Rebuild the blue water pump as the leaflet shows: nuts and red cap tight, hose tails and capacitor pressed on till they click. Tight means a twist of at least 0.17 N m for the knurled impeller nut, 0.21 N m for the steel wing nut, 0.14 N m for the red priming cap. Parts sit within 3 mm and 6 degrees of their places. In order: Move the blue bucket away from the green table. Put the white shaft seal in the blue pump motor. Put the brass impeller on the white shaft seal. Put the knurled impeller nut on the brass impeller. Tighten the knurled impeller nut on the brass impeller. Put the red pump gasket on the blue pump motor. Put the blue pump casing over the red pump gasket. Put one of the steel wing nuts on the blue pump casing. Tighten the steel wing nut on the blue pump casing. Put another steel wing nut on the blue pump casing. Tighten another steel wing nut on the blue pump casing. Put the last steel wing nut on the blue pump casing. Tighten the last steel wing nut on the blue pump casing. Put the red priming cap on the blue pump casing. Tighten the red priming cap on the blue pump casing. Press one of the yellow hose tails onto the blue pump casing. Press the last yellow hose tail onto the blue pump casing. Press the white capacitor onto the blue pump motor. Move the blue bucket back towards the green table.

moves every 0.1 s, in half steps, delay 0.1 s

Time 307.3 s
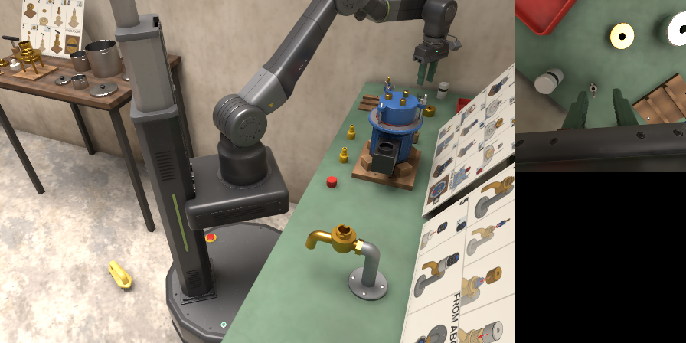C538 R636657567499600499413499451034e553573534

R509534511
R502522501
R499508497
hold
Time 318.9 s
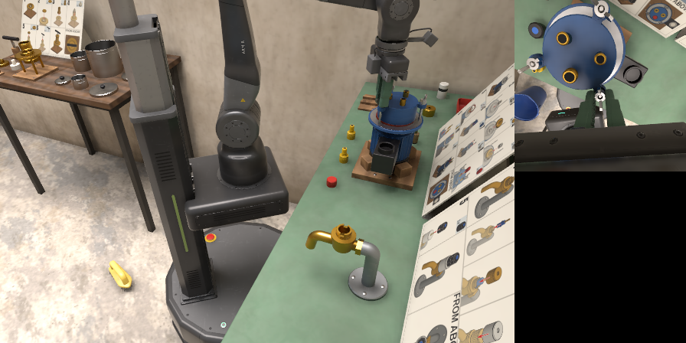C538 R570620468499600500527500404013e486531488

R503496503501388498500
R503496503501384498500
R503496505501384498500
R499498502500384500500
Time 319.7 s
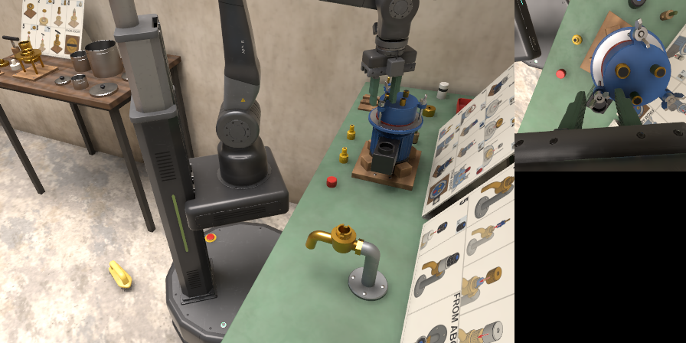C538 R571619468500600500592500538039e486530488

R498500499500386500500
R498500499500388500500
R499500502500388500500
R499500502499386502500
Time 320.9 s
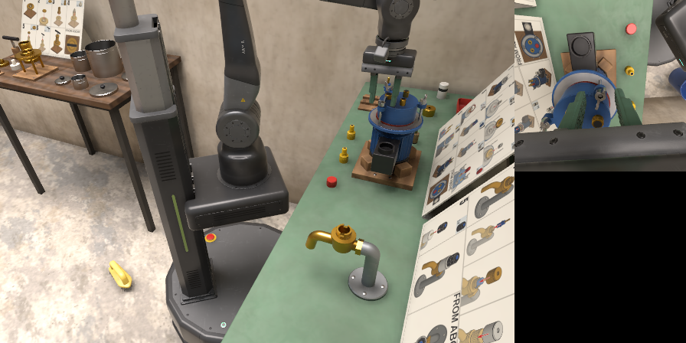C538 R571619468500600500402500520039e486530488

R497500501500386500500
R499498502500386500500
R500498500500388500500
R500500500500388500500
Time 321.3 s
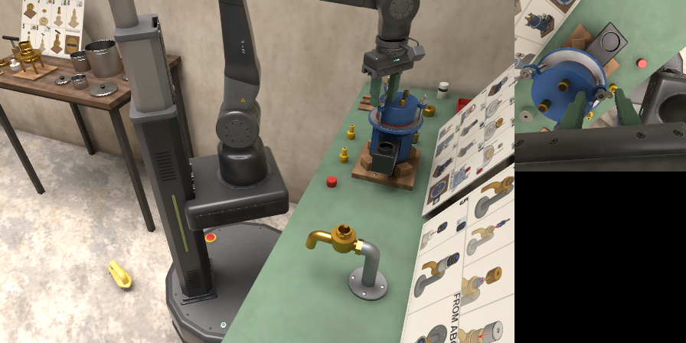C538 R571619468500600500420500440039e486530488

R500500500500386500500
R500500500500394500467
R500498500500434500500
R500498500500476500500
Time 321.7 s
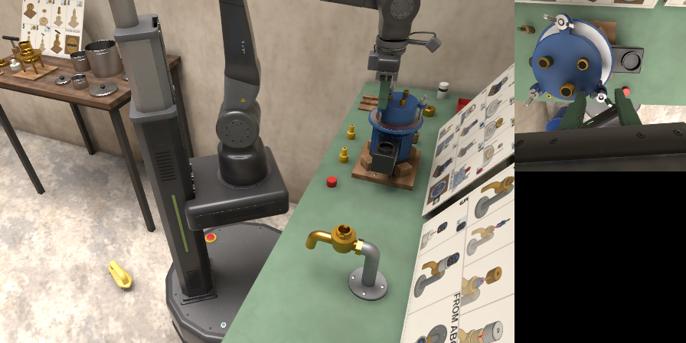C538 R571619468500600500478500402039e486531488

hold
R497500501
R497500501
hold
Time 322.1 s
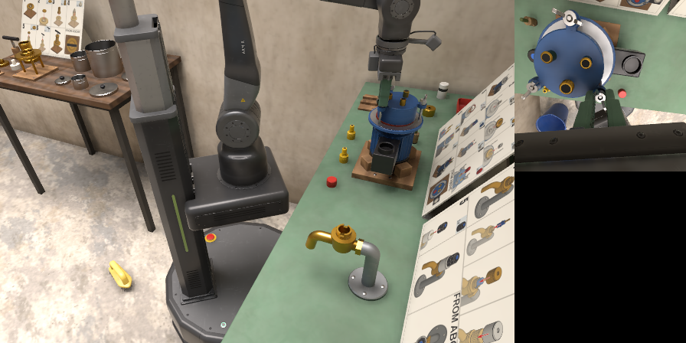C538 R571619468500600500480500402014e486530488

hold
R499500502500508500500
R499500502500548500500
R499500504500590500500
R499500504500610500500
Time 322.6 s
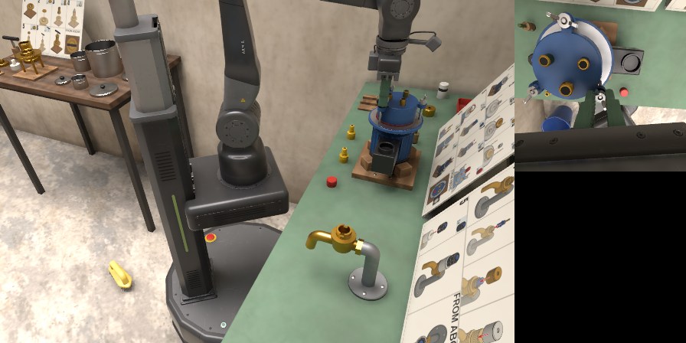C538 R571619468500600500458500409014e486530488

R499500504500616500500
R499500504500616500500
R499500504500616500500
R501500504500616500500
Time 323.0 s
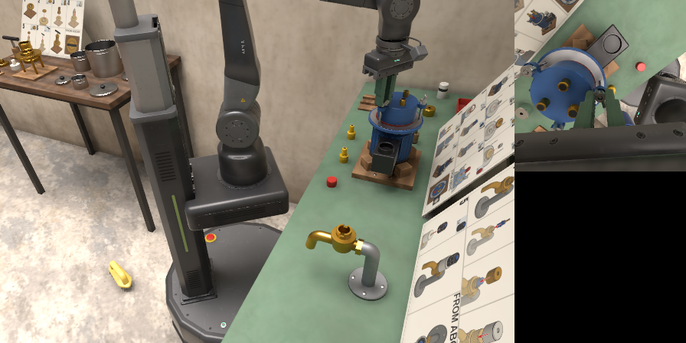C538 R571619467500600500404500472014e486530488

R501500504500614500500
R501500504501614498500
R501500504501616498500
R501500504501616498500
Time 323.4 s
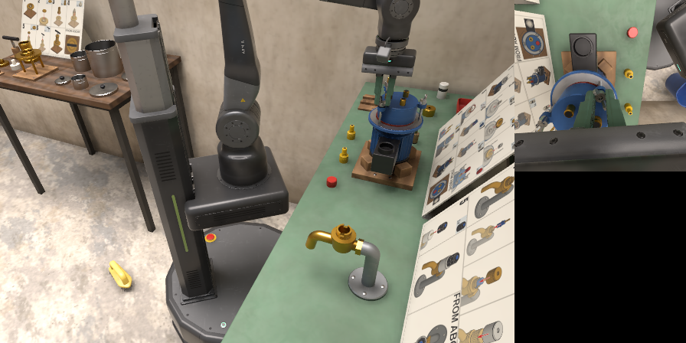C538 R570619468500600499416500554014e486530488

R501500504501616498500
R501500504501616498500
R501500503501614498500
R503500503501614498500
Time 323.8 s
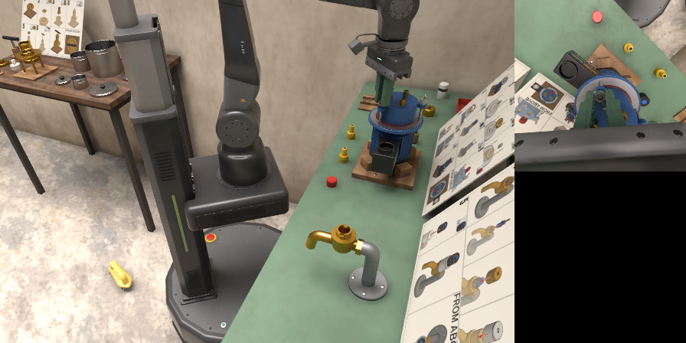C538 R570619468500600499485500599014e486530488

R503500503501616498500
R503500503501616498500
R501500503501616498500
R501500503501616498500
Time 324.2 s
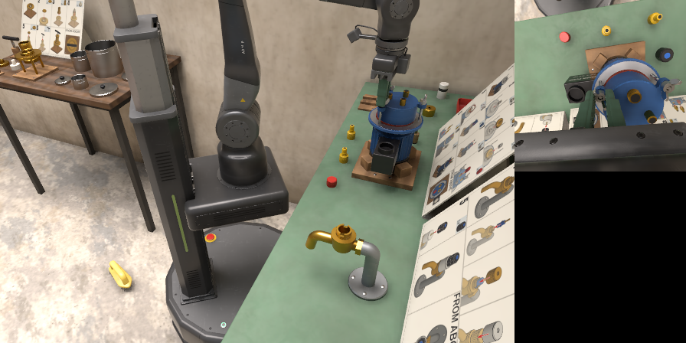C538 R570619468500600500565500576014e486530488

R502500501500614500500
R502500501500614500500
R502500501501614498500
R502500501498614499500
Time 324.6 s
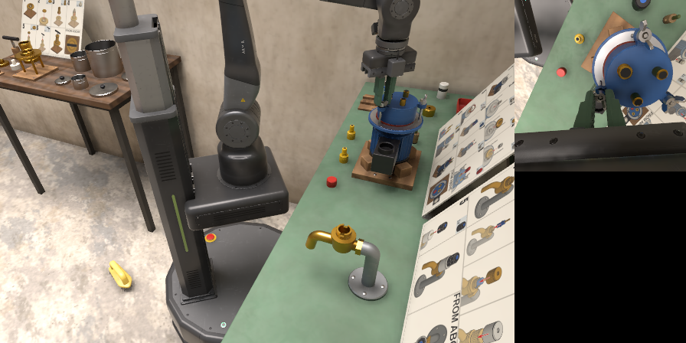C538 R571619468500600500600500501014e486530488

R502500501498614499500
R499500502501614498500
R499500502501614498500
R499500502500614500500
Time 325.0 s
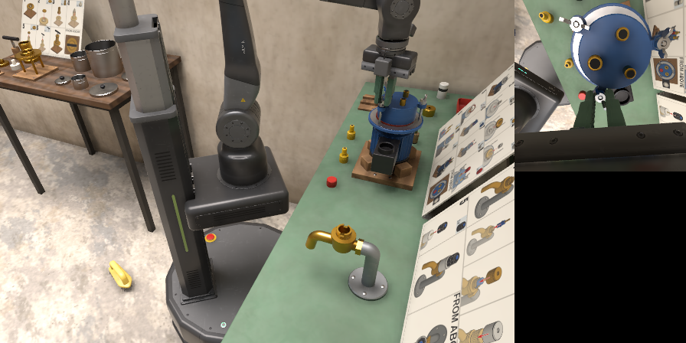C538 R571619468500600500567500425014e486530488

R499500502500606500500
R499500502500566500500
R499500502500524500500
hold
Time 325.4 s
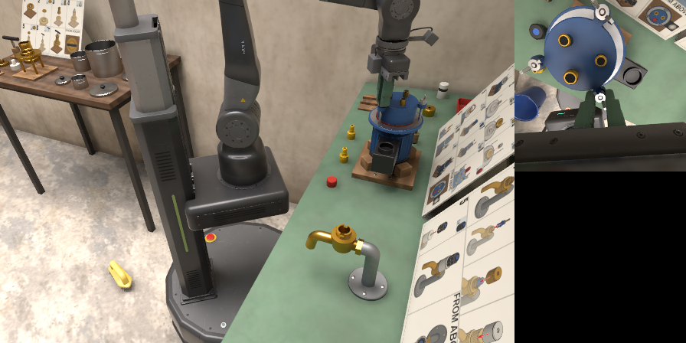C538 R571619468500600500512500401014e486530488

hold
R499500502500496500525
R499500502500484500500
R497500501500446500500
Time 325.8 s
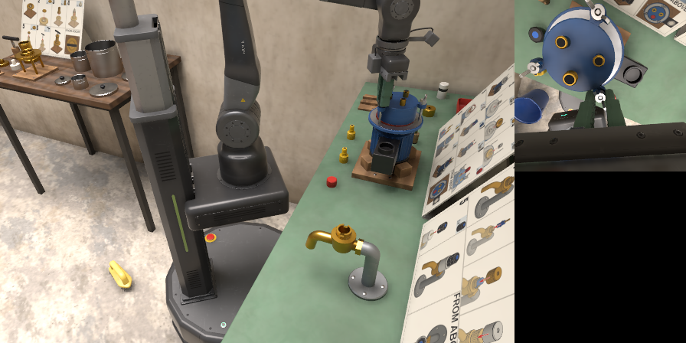C538 R571619468500600500513500401016e486530488

R497500501500408500500
R499500502500390500500
R499500502500388500500
R500500500500388500500
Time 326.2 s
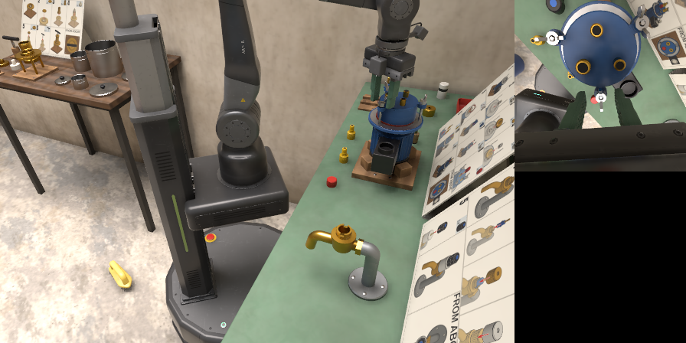C538 R571619468500600500572500431039e486530488

R500500500500386500500
R500500500500386500500
R498500499500388500500
R498498499500388500500
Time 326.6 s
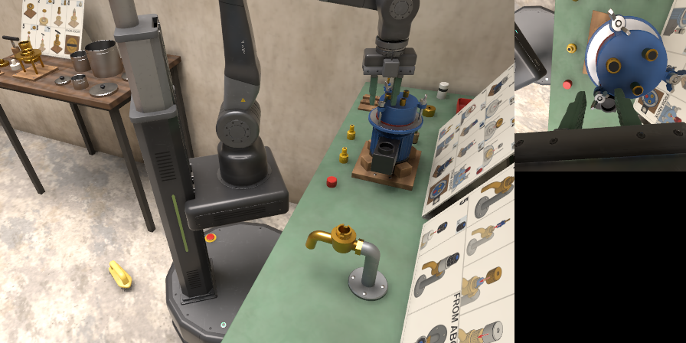C538 R571620468500600500600500508039e486530488

R500498500500386500500
R499500502500386500500
R499500502500388500500
R500498500500388500500
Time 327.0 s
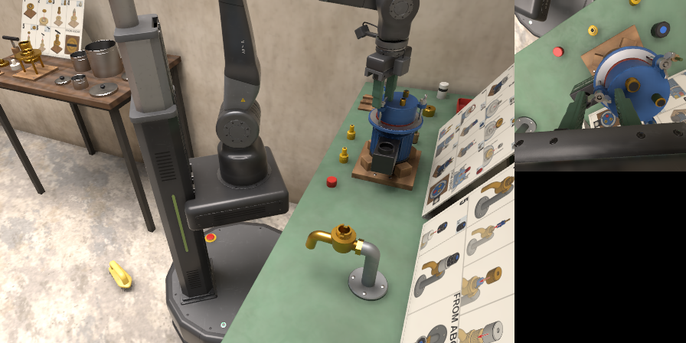C538 R571620468500600500560500580039e486530488

R498498499500386500500
R498500499500386500500
R500500500498388499500
R500500500498388499500
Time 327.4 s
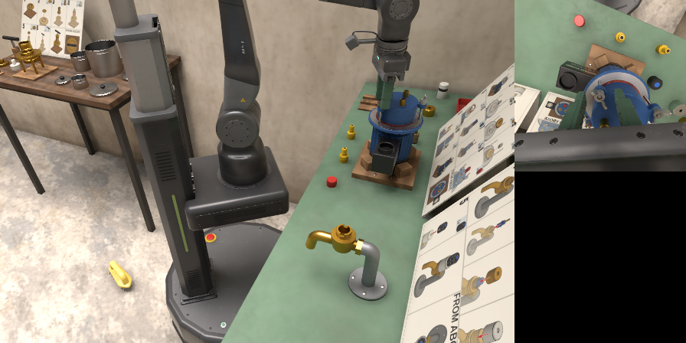C538 R571619468500600500479500598039e486530488

R499498502499386502500
R499498502499386502500
R500500500500388500500
R498500499500388500500
